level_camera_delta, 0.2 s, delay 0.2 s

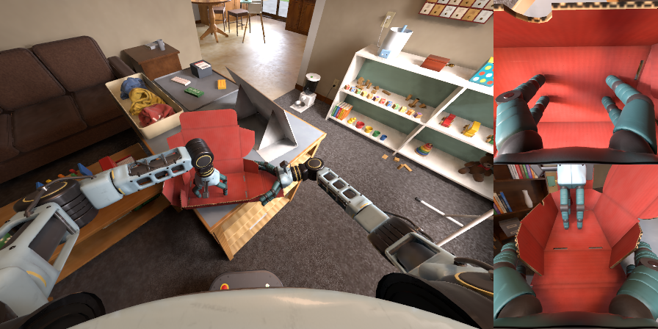R 44 564 340, -96 27 -10, -10 0 100, 112, tips 19 -84 120, 19 85 120, -19 85 120, -19 -84 120. L -137 579 315, 0 100 1, -99 0 -10, 85, tips 18 51 131, 19 -51 131, -19 -50 131, -19 51 131. Base. Head -3 53. Camera 1415, 0 80 61, 100 0 0

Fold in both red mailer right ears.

R505499506503500475500t500510506i500483509m500481510r500518510 L499506501500501501497t499500500i500502501m500499500r500500500 B500500500
